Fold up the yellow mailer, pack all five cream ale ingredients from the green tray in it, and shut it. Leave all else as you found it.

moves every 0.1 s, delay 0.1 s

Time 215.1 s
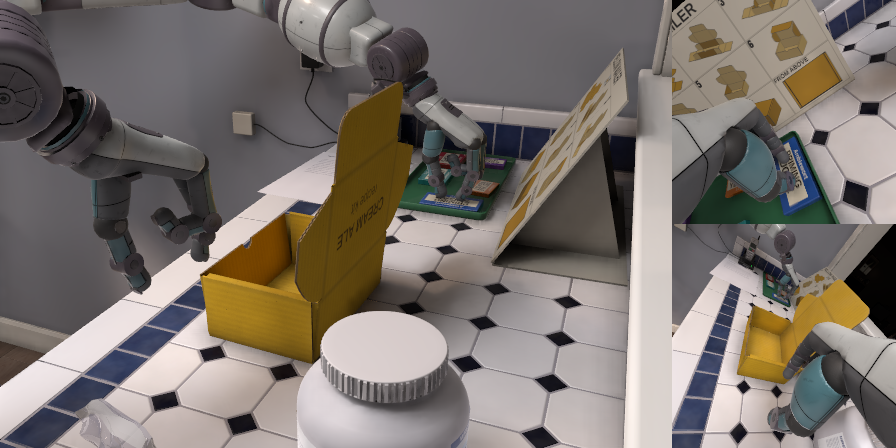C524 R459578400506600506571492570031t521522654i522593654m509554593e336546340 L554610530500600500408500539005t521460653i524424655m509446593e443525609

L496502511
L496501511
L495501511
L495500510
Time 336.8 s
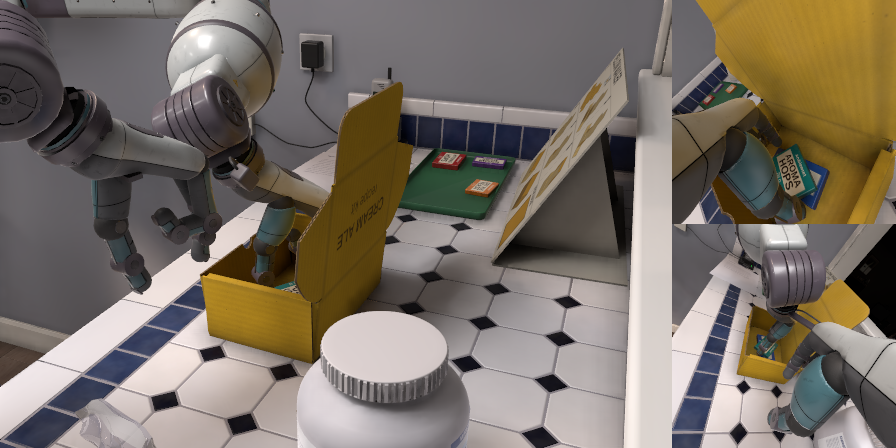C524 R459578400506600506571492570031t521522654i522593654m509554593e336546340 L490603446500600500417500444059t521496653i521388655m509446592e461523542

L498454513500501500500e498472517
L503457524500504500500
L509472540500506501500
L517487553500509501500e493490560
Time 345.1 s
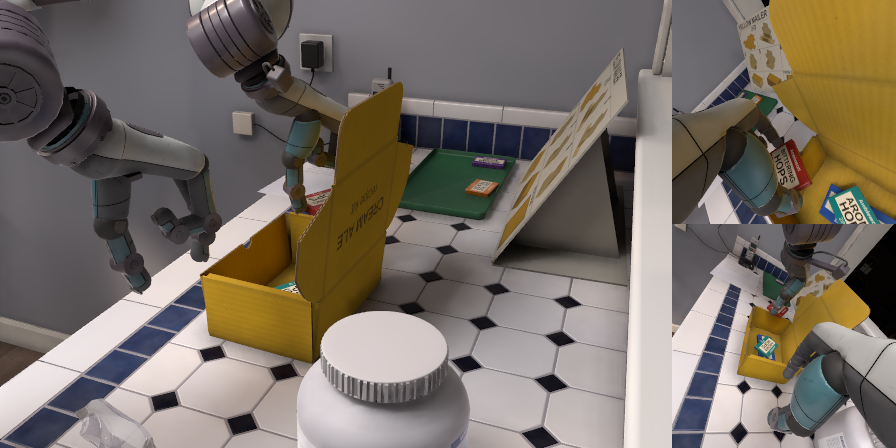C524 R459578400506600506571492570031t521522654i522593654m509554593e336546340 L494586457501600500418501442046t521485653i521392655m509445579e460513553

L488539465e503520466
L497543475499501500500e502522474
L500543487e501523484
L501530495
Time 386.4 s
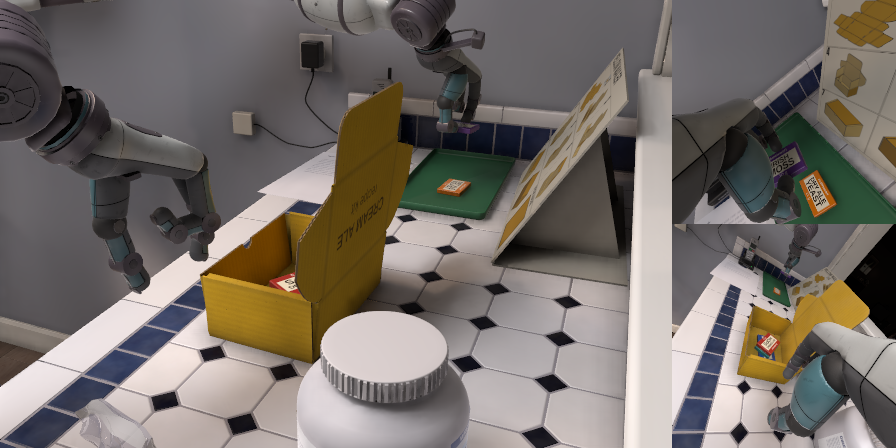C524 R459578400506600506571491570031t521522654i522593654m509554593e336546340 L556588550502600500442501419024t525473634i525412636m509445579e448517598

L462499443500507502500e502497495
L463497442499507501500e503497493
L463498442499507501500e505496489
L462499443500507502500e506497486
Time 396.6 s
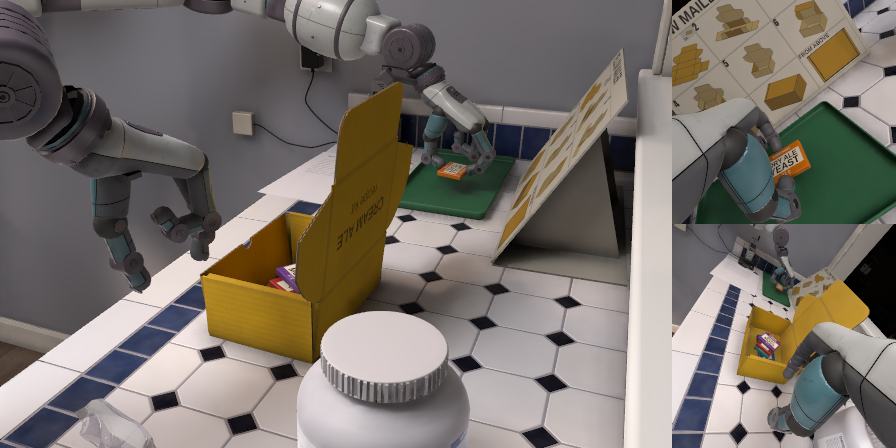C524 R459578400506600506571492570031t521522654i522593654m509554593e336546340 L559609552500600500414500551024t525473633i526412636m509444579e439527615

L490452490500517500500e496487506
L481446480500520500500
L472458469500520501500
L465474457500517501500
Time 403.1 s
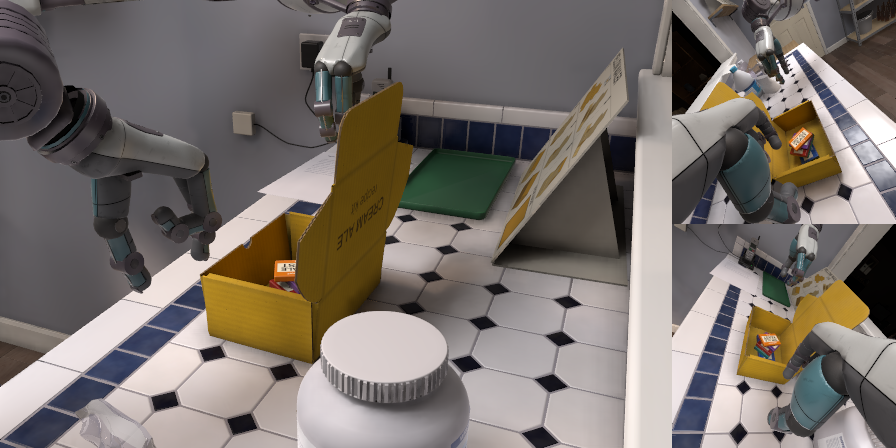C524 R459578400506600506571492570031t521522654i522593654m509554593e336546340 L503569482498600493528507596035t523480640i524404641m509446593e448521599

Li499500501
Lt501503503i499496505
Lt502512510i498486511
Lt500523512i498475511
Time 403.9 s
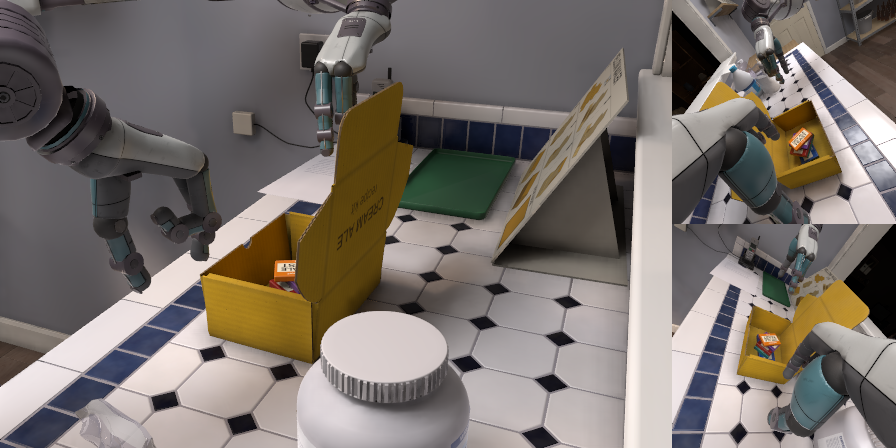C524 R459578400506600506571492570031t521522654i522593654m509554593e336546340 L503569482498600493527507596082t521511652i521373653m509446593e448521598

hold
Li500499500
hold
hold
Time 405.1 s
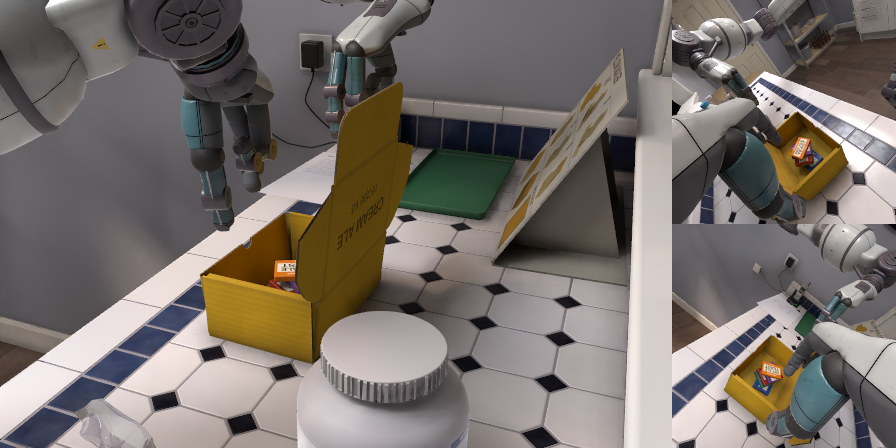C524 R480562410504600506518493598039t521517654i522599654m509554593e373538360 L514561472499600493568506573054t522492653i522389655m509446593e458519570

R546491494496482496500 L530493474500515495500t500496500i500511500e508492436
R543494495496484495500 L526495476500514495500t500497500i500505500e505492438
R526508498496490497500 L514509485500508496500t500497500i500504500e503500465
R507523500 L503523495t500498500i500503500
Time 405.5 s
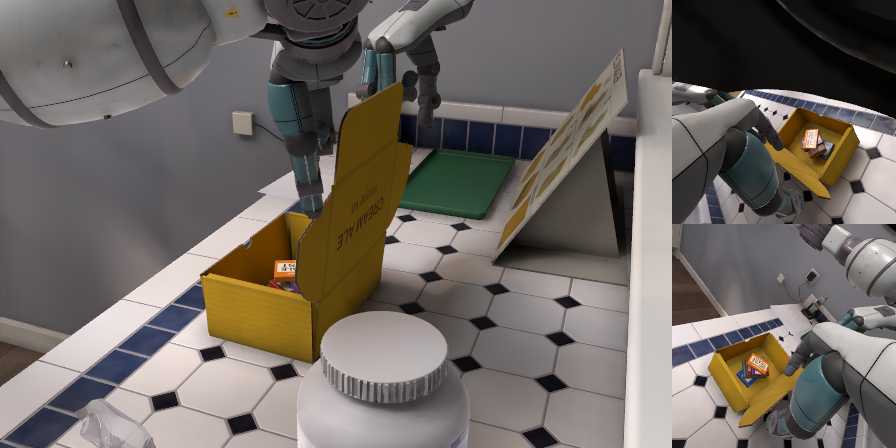C524 R497561408508600504495496600039t521517654i522599654m509554593e391529379 L524561463503600491580503560043t522485653i522398655m509446593e460517547

R497531501 L497531502t500490499i501512499m500500497
R497527501 L497526501t501480498i502521498m500501496
R498517499 L498517500t500501500i500498500m500500501
R500507499 Li499490501
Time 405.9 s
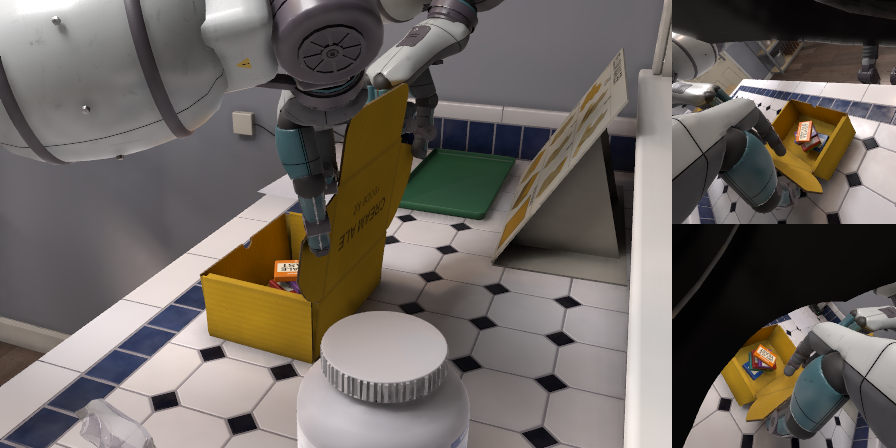C524 R496572408509600502495498600039t521517654i522599654m509554593e389536377 L523572463504600492580502560023t522473652i523413654m509446590e460523550

L500500500t499513501
Lt499505500
Lt500501500
hold
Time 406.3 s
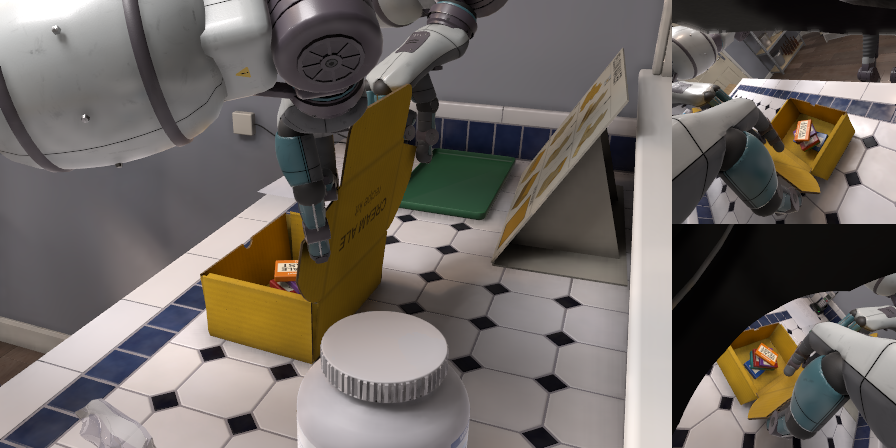C524 R496572408509600502495498600039t521517654i522599654m509554593e389536377 L523572464504600491580502560040t521484653i522401655m509446593e460523550

R500501498t501506500i500497500 L501501500t500494500i499504500
R500501496t500507500i500495500 L503501502500501500500i500505500
R500500494500501499500t500506500i500495500 L504500504t500495500i500505500
R500500494t500505500i500495500 L504500504500501500500t500496500i501506500
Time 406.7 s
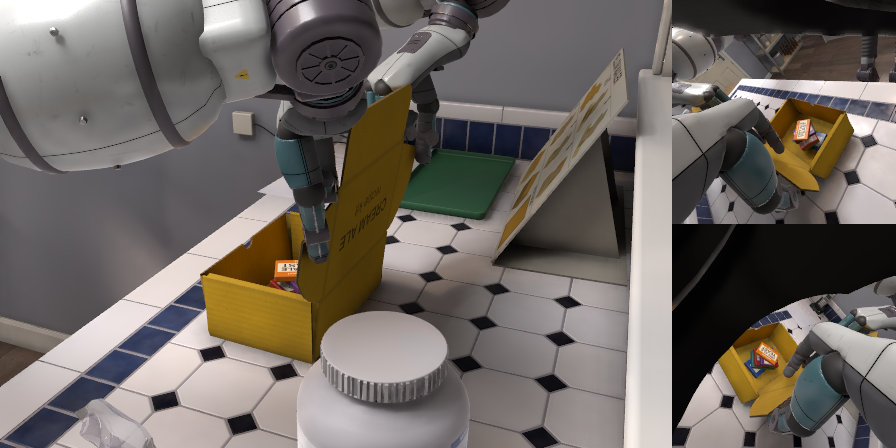C524 R496572406509600502496498600031t521523654i522594654m509554593e389536377 L524572464504600491581502559033t521479653i521405655m509446593e461523549

R499500493t500504500i500495500 L505500504t500497500i501506500
R500500494t500504500i500496500e499496498 L505501504500501500500t500497500i500506500
R499500495501501500500t500504500i500496500 L503501504t500496500i500506500
R497500498501501501500t500505500i500496500 L500500504501500501500t500496500i500506500
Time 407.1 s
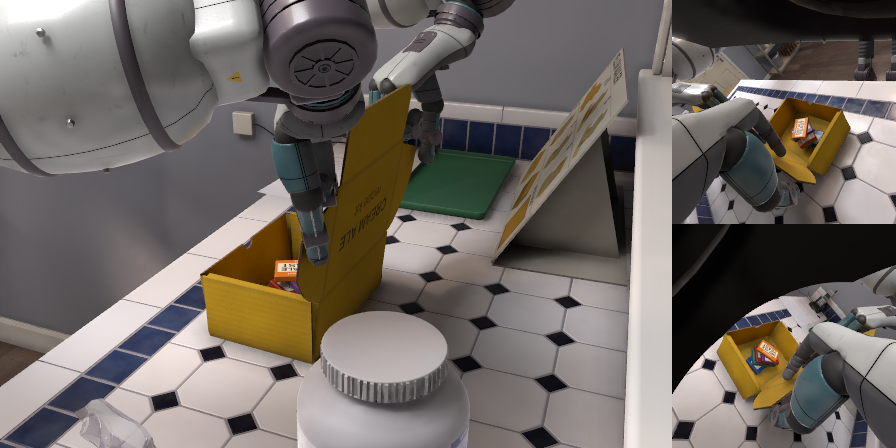C524 R496572404510600503497497600023t521528654i522589655m509554593e388535375 L526572466504600491581502558024t521474653i522413655m509446593e461523548

R495499499501501501500t500505500i500496500 L498499504501499501500t500496500i501506500
R495498500500501501500t500505499i500496500 L497498504500499501500t500496500i501506500e499496507
R495499499500502501500t500505499i500496500 L497499505500499501500t500496500i501506500
R495499501501501501500t500504500i500495500 L497499504501498501500t500495500i500506500
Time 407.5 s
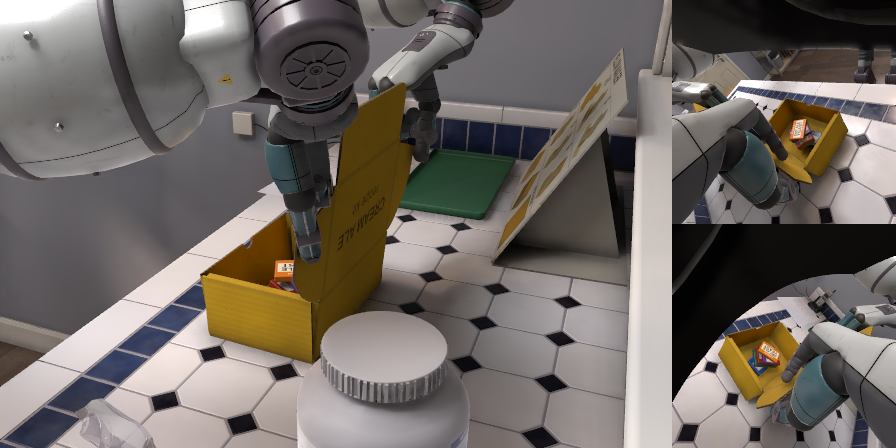C524 R493572404508600503499497600015t521534653i523584655m509554593e386536373 L525572468502600492580503559016t521469653i523421655m509446593e460522550

R495500500501501502500t500503500i500495500 L496500504501498502500t500495500i500506500
R495500500t501503500i501495500 L497499503t500495500i500506500
R496500500501501501500t501498500i501495500 L498499503500499501500t501500500i501506500
R497500501501502500500i501495500 L497499502i501506500
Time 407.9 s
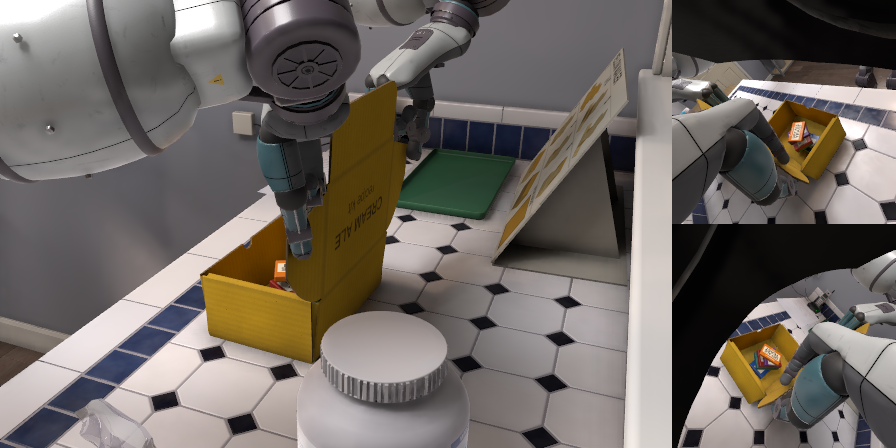C524 R492572404507600504500496600011t521535653i524578655m509554593e384537372 L523572469501600493579504561009t521466653i524428655m509446593e460522553

R498499501500502500500i500495500 L497499501500499500500t500501500i501506500
R498499502500502500500i500495500 L497500500500498500500i501506500
Ri500495500 L497500500t501492499i501505498m500500499
R498500502500502500500i500495500 L497500500499498500500t502488498i501507497m500501496
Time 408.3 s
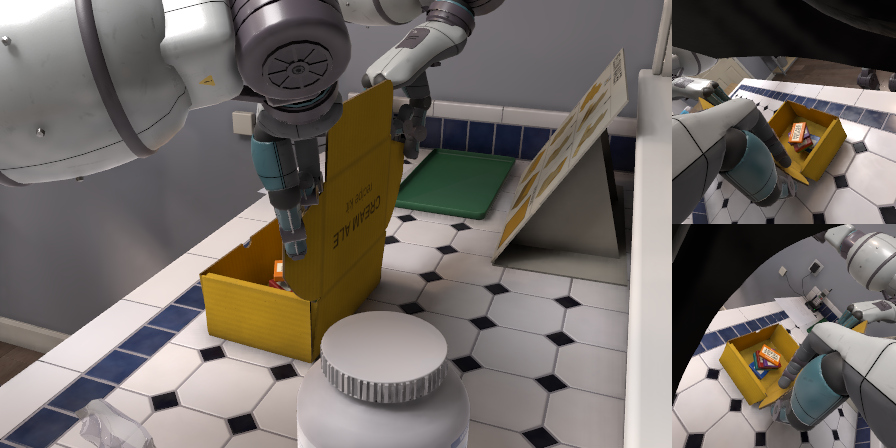C524 R491571405507600504503496600010t521532653i524572655m509554593e383537371 L522571469501600493578504563005t521465653i525434655m509446593e460522555

R497499504501504500500i500495500 L495499499499496501500
R495499508501507501500i501494500 L492498499500492502500t502490497i501506497m500500496
R495498511502510502500t501504499i501497499 L489497497501490502500t502490497i501508497m500500496
R495498513502511502500t501509498i501494497m500500497 L487497497500489503500t503488497i502509496m500500496
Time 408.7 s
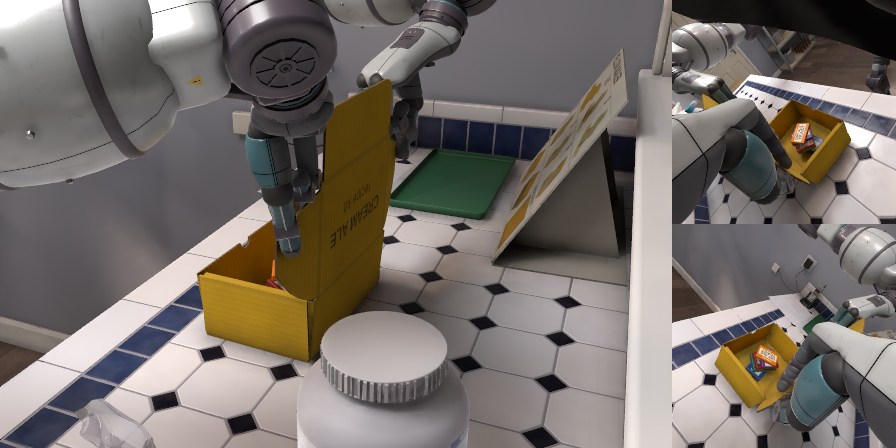C524 R489571408505600505514494599007t521532653i525565655m509554593e380539367 L518571469499600494570505571000t520461652i526437653m509446587e460523561

R496498513502512502500t501513497i501492496m500499496 L487498495500488503500t504487497i502510496m500500496
R498498514502513501500t502513497m500500496 L488499493500487502500t504485496i501510496m500500496e496498520
R500498515502513501500t503512498i501495498m500500496 L488499490500487501500m500500496e496496519
R501499516501513501500t503513497i501495498m500500496e493500493 L488498489499487501500t504484495i501510496m500500496e497498516
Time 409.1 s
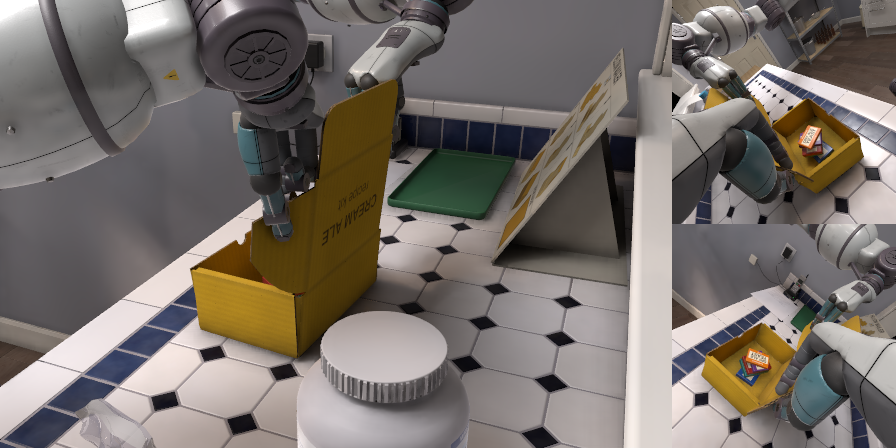C524 R488570413504600506530493595000t520538652i526560652m509554588e376541364 L514570466498600494557506582000t522458652i526440652m509446582e458522569

R503500515501513501500t503514497i501493497m500500496e495499494 L490500489499488502500m500499497e497500513
R505499515501512501500i501492496m500500496 L492499488499488502500i502511496
R506500513501511501500t504514496i502491496m500500496 L494500487500488501500t501486496m500498499
R509500511501510500500t504515496i502490497m500500496 L496500487500490500500m500499499
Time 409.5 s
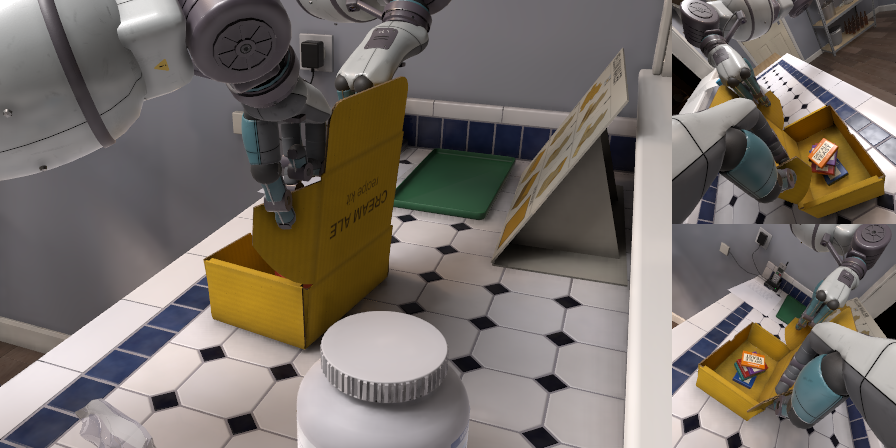C524 R491570420503600506548493587000t521540652i527559651m509554582e375541363 L510570461497600494540506592000t524458652i526439653m509444579e457521573

R510499510501509499500m500501497 L497500486499491500500t499485495
R509500510500509499500t502515496i501490496m500501498 L497501486499492500500
R507500509500507499500t501516496i501489496m500502498 L498501489499494500500
Rt500517495m500501499
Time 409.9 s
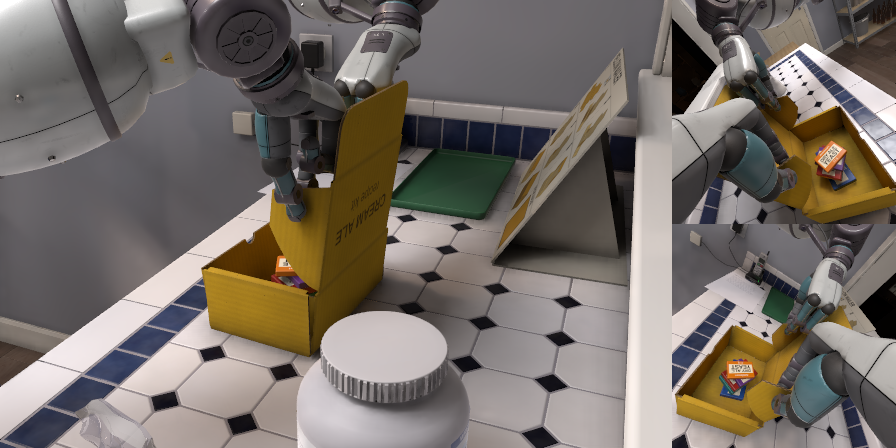C524 R494570423504600506557493582000t523540653i526559653m509555579e375540363 L509570456497600494530507595000t524458652i526439653m509444579e457521574

L499500498
Ri502488495
L500499499500500500500
hold
hold
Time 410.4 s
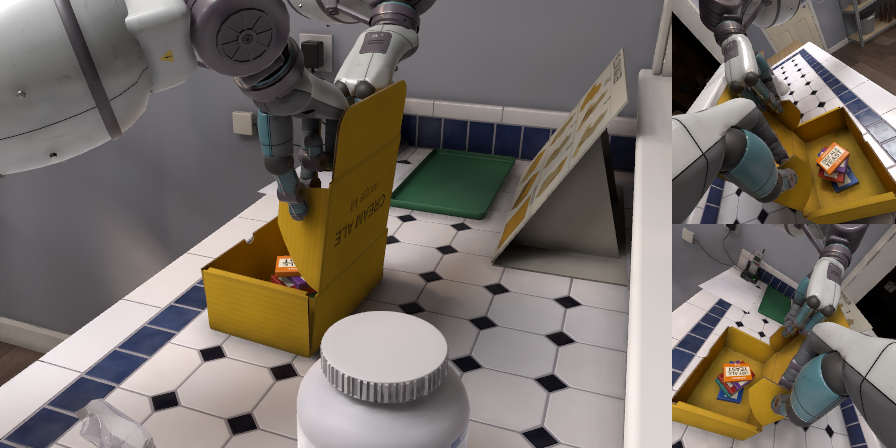C524 R494570423504600506558492581000t523540653i526558653m509556579e375541363 L509570456498600493529507595000t524458652i526439653m509444579e457521574

R499501504500500500500 L499500502500501500500
R497501507500501500500 L498501504500502500500
R496501508500501500500 L497501506
R495501508500501499500 L496500506500502499500
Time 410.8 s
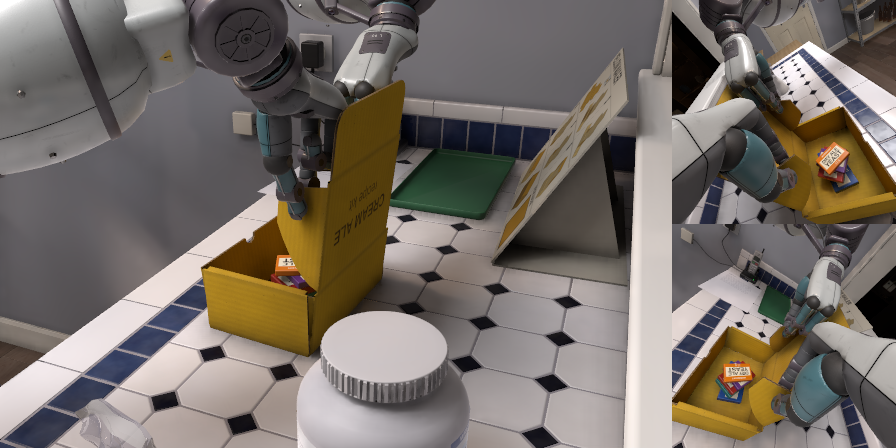C524 R493571425504600506559493580000t523540653i526558653m509556579e375541363 L509571457497600494530507595000t525458652i526439653m509444579e457522575

R490504509498500496500e490500491 L491503507498502496500t497484495e495499516
R484508509496500493500 L485506508496502493500
R481510510495500491500 L482508510495501491500
R481513510495499490500 L481510509495500490500
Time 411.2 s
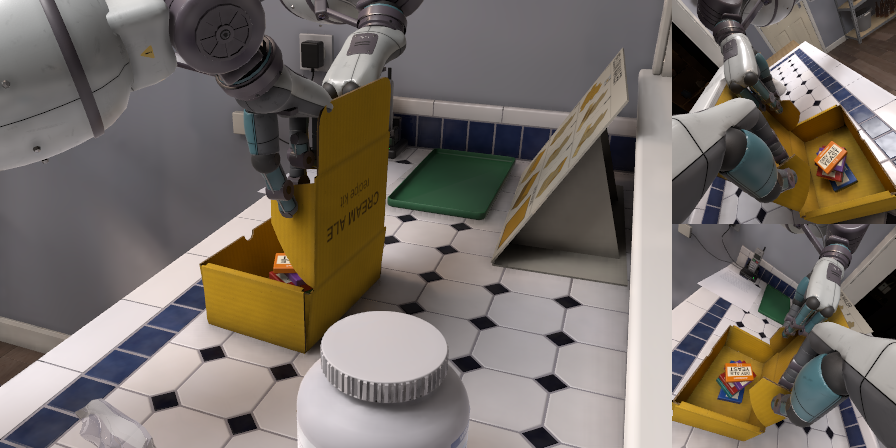C524 R488572428513599501559491580000t522540653i526559653m509556579e369541358 L504573461506599489532508594000t524458652i526438653m509444579e454522585

R483516509494499487500 L483512508494501487500
R484519508493500486500 L484515507492501485500
R484521508492500485500 L484517507491501485500e483508535
R486523507492499485500 L485519508492501485500
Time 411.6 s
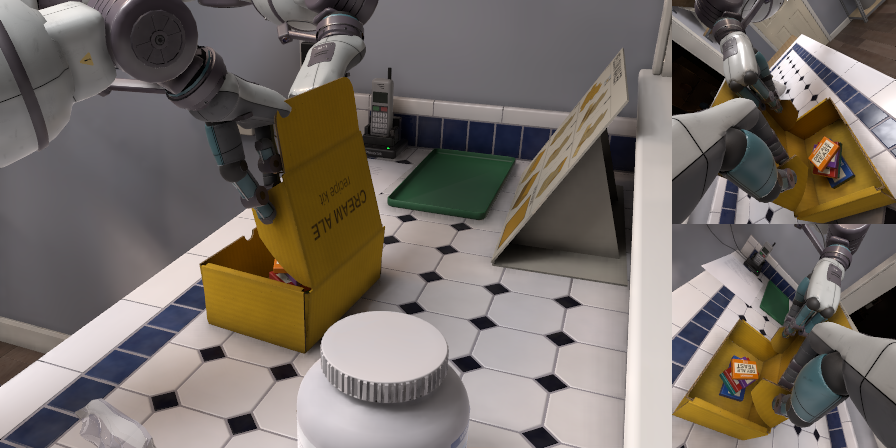C524 R481577432534593490557488581000t521541652i526559653m509556579e359545351 L498577464527594479534511593000t524458652i526438653m509444579e448525600

R487524505493498487500 L487519508493503485500
R488524502493497489500 L489520509494504486500
R489523498493496492500e484510493 L492518509496505488500
R491520495494496494500e485507493 L496515510498505490500
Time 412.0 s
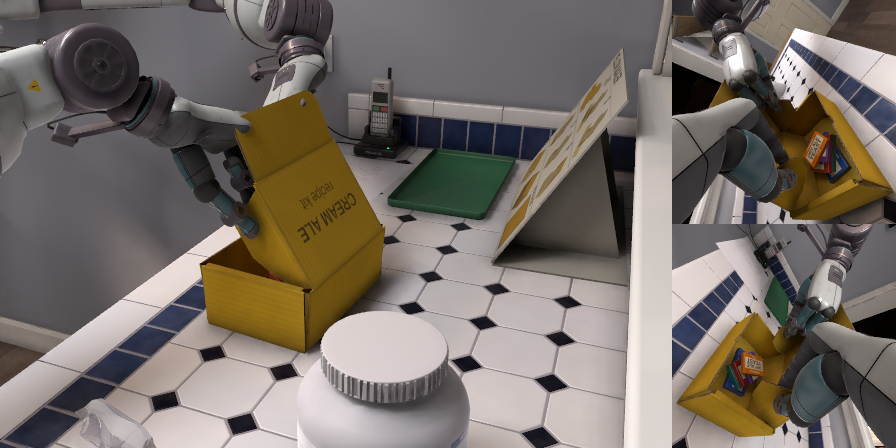C524 R476582434550584482552487585000t520541652i526559653m509556579e351550348 L494583468543585470539512591000t523458652i526438653m509444579e441529611

R491519493495496495500e485507494 L498514511499505491500
R492518493495496496500e486507494 L499513510499504492500
R495513495497497498500 L500508506
R499509496t503514496i503485493 L501504502500502499500
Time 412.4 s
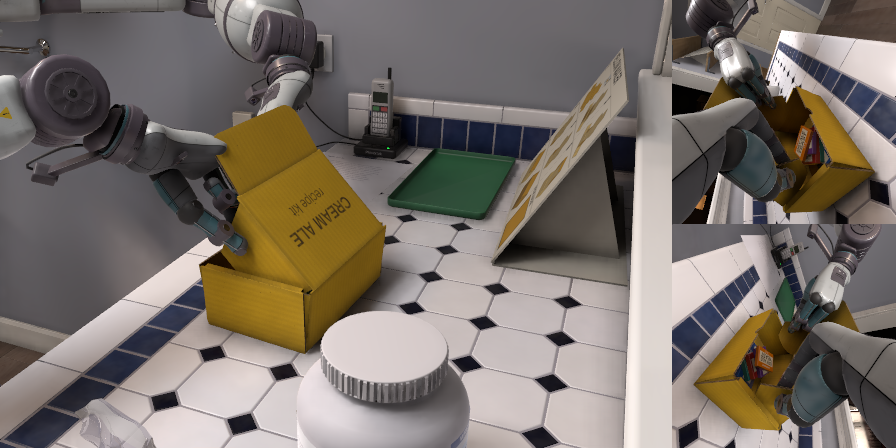C524 R473587432559578478546491588000t519543652i526560654m509556579e346552346 L493588472551579466545509589000t522456652i526438654m509444579e438531616

hold
hold
R498505498501502501500t503510497i501488495
R496503499501503501500t501503499i500496498
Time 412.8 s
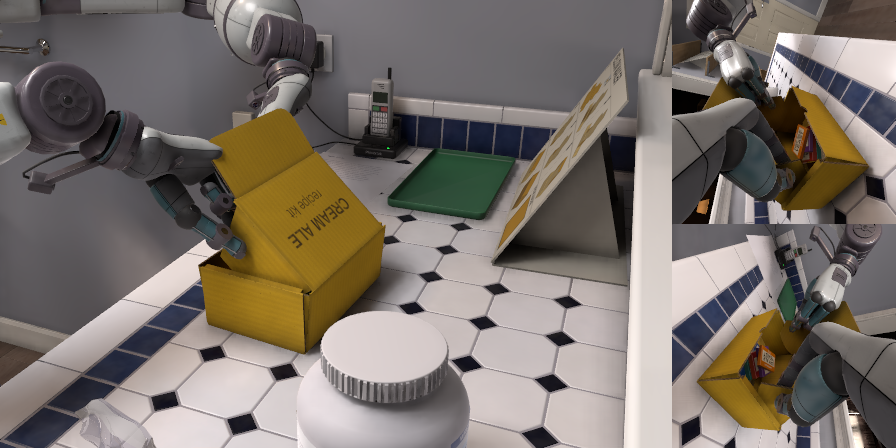C524 R473587432559577477546491588000t519543652i527560654m509556579e345553345 L493588472551578465547509588000t522456652i526438654m509444579e438531616

R494501500501503502500t500499500i501500500
R493499502501503501500i501501500 Lt499493497i501508497
R490495504502502500500t501500500i500501500 Lt499495498i501506498
R486490507502502500500t501499500 Lt499492498i501508497
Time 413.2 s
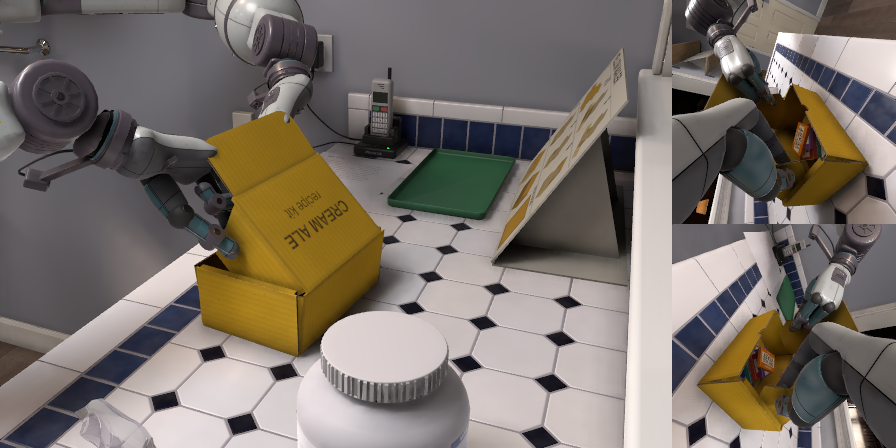C524 R470587432558578476550490586000t518541652i527562654m509556579e344554345 L493588472551579465547509588000t521457652i526438654m509444579e438531616

R484486507502504500500t501497500i499503500 Lt500490497i502509496
R482484507503506498500t501493500i498512500m500499504 Lt500491498i501507497
R476475504505514495500t502490501i498518501m500500507 Lt500494498i501505498
R471466500508523493500t502489501i498517501m500500507 Lt500492498i501507498
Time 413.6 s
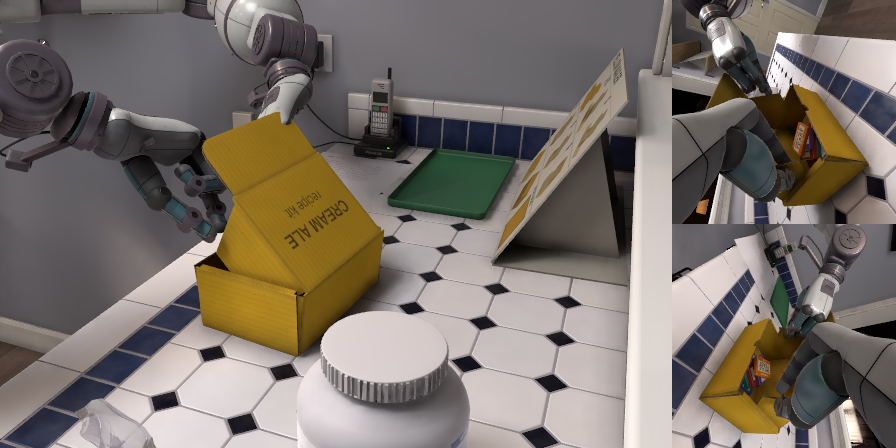C524 R461579436558577473559483579009t520535652i525573654m509555583e341557344 L493588472551579465547509588000t521456652i526438654m509444579e438531616

R471460500511528491500t501493501i498511501m500501505e499517505 Lt501490497i502509497
R475461503512529490500t501498500m500500503e511518511 Lt501488496i502512495
R488469509513529488500m500500503e527524523 Lt501486495i502513494
R501478515514529487500t501502500m500500503e540531535 Lt502486496
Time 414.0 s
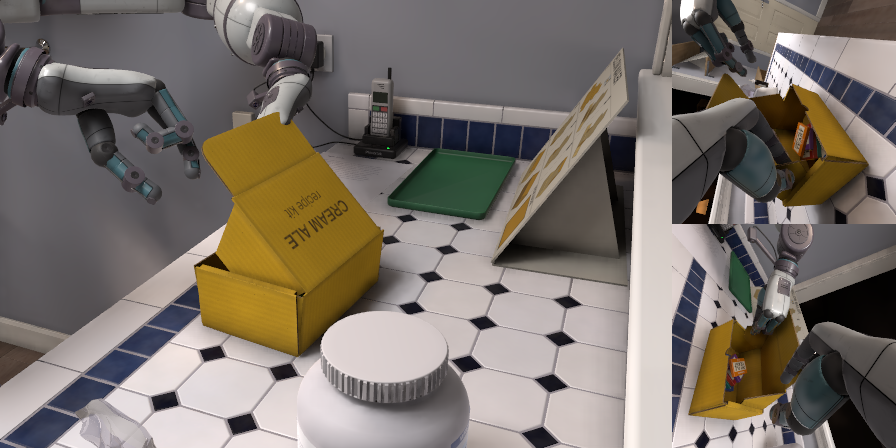C524 R451563437556575464580461545020t521529653i523584655m509555588e344565349 L493588472551579465547509588000t521456652i526439653m509444579e438531616

R510485520515529487500t500503501m500500503e549534546 Lt502485495i502514495
R514489522515529487500e552533554
R515490523515529487500t500502500m500500502e551529558
R515490523515528486500m500499502e549524561
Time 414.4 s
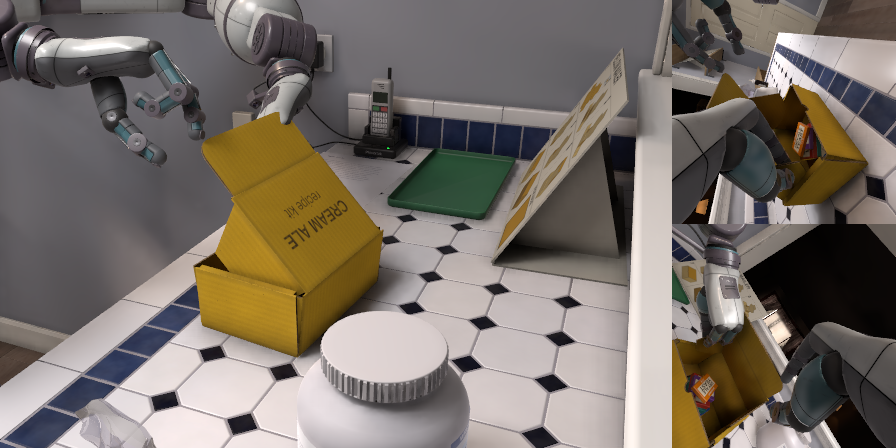C524 R455558444554574460582443505018t521531654i523584655m509555591e364578369 L493588472551579465547509588000t521456652i526439654m509444579e438531616

R515490523515528486500e546518562
R514492521514527487500e542512559
R509494514508518492500
R504499506502507497500
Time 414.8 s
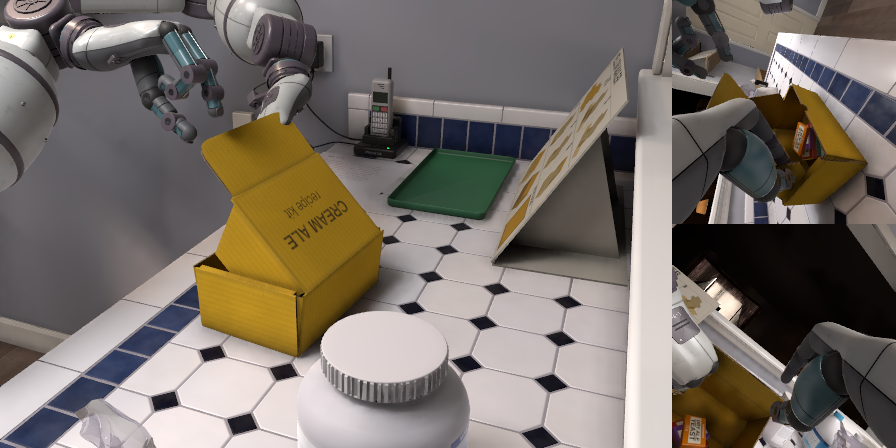C524 R461554452552573456563432462017t521532653i523584655m509554593e379584390 L493588472551579465547509588000t520456652i526439654m509444579e438531616

hold
hold
hold
Lt503487496i502510496
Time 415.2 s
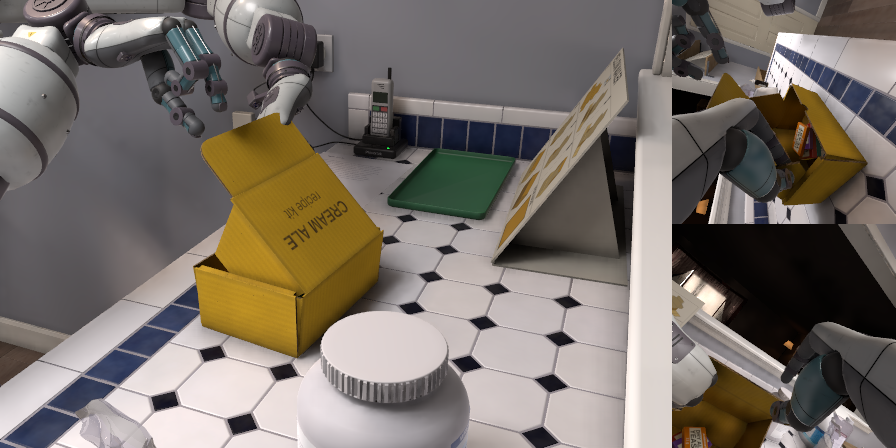C524 R461553452552573455562432461017t521532653i523584655m509554593e380584391 L493588472551579465547509588000t520456652i526439654m509444579e438531616

Lt503486496i502512495
R501500501 Lt504485495i503513494
Lt504484495i503515494
Li502514494
